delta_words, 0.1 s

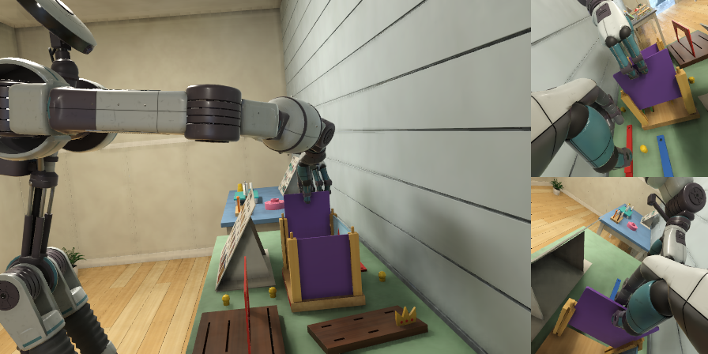R 115 229 1368, -4 100 5, -4 -5 100, 0, tips 21 48 153, 30 67 154, 6 68 154. L 169 249 1530, 4 99 -13, -35 14 93, 44, tips 21 -25 153, 29 -90 154, 6 -90 154. Base. Camera 1252, -1 11 99, 100 9 0

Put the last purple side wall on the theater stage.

R left 1 down 7 away 1t502512496i499492497m500496498 L right 0 close 1t500500500i500501500 B500500500
